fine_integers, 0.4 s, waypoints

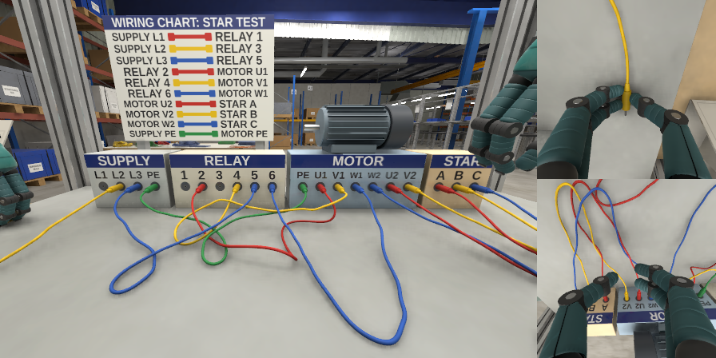R 441 -311 148, 23 0 -97, 1 100 0, 22, tips 0 -20 146, 12 19 147, -12 19 147. L 548 529 16, -1 0 -100, 0 100 0, 7, tips 0 12 145, 12 -12 146, -12 -12 146. Base. Head 0 15. Camera 199 0 184, 97 0 -26, 0 -100 0
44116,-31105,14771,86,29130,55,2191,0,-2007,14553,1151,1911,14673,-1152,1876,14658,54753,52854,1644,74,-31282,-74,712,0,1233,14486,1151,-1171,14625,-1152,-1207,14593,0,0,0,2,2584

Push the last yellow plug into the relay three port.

44138,-31094,14772,23,29285,33,2233,0,-2080,14517,1151,1865,14675,-1151,1887,14653,54873,52152,6076,69,-31277,-69,0,0,284,14088,1152,-445,14382,-1151,-530,14333,-1,-30,0,7,2582
